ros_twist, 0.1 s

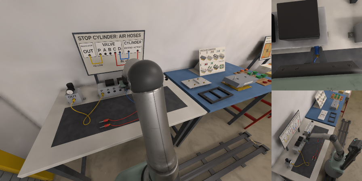R 630 4 908, 42 0 -91, 0 -100 0, 13. Base. Head -18 39. Camera 14 123 1398, 74 -25 -63, -32 -95 0

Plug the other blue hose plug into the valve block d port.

twist: {linear: {x: 0.000, y: 0.000, z: 0.000}, angular: {x: 0.00, y: 0.00, z: 0.00}}
gripper: {position: 0.000}
cmd_vel: {linear: {x: 0.000, y: 0.000}, angular: {z: 0.00}}
head: {pan: 0.00, tilt: 0.00}
